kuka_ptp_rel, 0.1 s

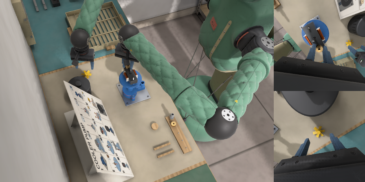R joints 114 22 -121 86 -66 72 -14, 871 -56 74, 0 0 -100, 92 -38 0, 68. L joints 107 39 -92 111 105 -93 125, 691 94 194, 0 0 -100, 80 -60 0, 23. Torso joints 553. Base. Camera 987 878 1306, -22 -49 -85, -94 34 5

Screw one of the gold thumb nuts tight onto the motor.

L: PTP_REL {A1 -0.12, A2 0.02, A3 0.11, A4 0.02, A5 -0.04, A6 -0.03, A7 -1.03}
L: GRIP(12.8)
